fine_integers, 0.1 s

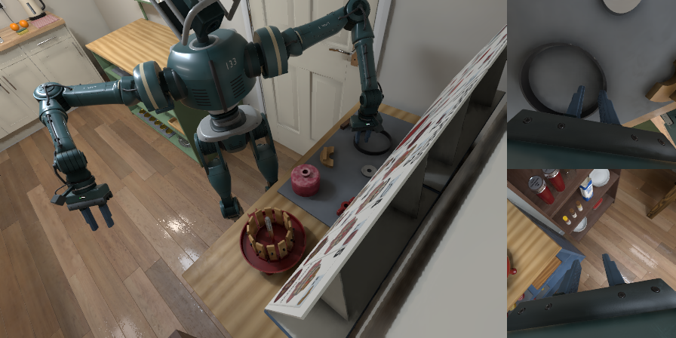R 407 -470 1059, 49 -6 -87, -13 -99 0, 40. L 243 511 861, 0 -1 -100, -27 -96 1, 26. Base. Camera 924 -14 1701, -64 5 -76, 26 95 -16
40714,-46951,105857,30006,-1956,8009,4010,24331,51088,86139,31030,-4280,29,2592,0,0,0

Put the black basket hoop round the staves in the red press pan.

40731,-46924,105946,29995,-1958,8005,4010,24244,51032,86639,31104,-4301,0,2599,-8,19,4
